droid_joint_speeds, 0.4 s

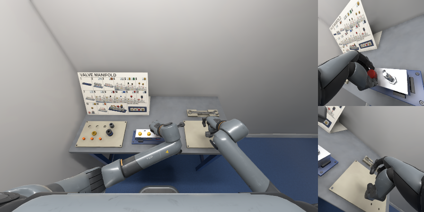R joints -19 39 -18 129 10 -63 34, 433 -271 147, -1 0 -100, 100 1 -1, 16, tips 17 24 107, 26 69 109, 6 44 75, -13 40 66. L joints 16 9 -62 91 -19 -99 102, 451 3 84, 0 1 -100, -77 -63 -1, 27, tips 17 -25 123, 25 -67 125, 6 -69 125, -13 -40 62. Torso joints 868. Base. Head 0 52. Camera 126 -2 752, 62 0 -78, 0 -100 0

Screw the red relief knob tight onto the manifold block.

[0.00, 0.01, 0.01, 0.00, 0.02, 0.00, 0.00, 0.83, 0.000, 0.000, 0.000, 0.000, 0.000, 0.000, 0.000, 0.000, 0.000, 0.000, 0.000, 0.000, 0.21, 0.94, -0.28, 0.63, 0.58, 1.33, -1.35, 0.88, 0.000, -0.006, -0.003, 0.001, 0.003, -0.002, 0.000, 0.002, 0.000, 0.000, -0.001, -0.007, -0.002, 0.000, 0.000, 0.000, 0.00, 0.00]
